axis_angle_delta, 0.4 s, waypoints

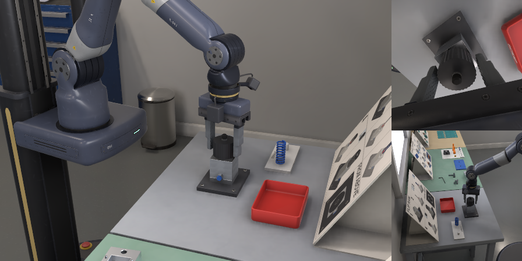R 536 -41 942, 0 0 -100, 99 -11 0, 62. Base. Camera 1002 -923 1423, -48 78 -40, 86 52 -2

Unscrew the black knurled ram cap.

position: 0.0 0.0 0.1; rotation: 0.00 -0.01 -1.00 48.7
base: 0.0 0.0 0.0
